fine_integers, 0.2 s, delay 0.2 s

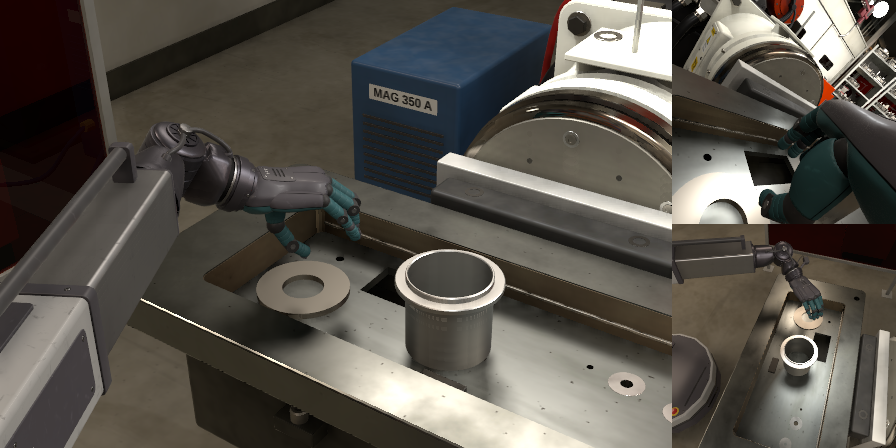R 811 248 83, 31 -22 -92, 74 -55 38, 48, tips 15 16 122, 21 79 123, 4 79 123, -12 79 119, -27 81 106. Camera 14 -394 704, 68 53 -51, 60 -80 -4
81057,24800,8302,24899,12479,2592,4790,1479,1615,12179,2073,7924,12299,360,7887,12285,-1246,7950,11921,-2705,8120,10625

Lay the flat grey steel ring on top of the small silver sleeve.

81316,25641,5796,25205,11862,2360,4840,1459,1608,12216,2076,7959,12298,358,7893,12282,-1244,7974,11909,-2718,8151,10641
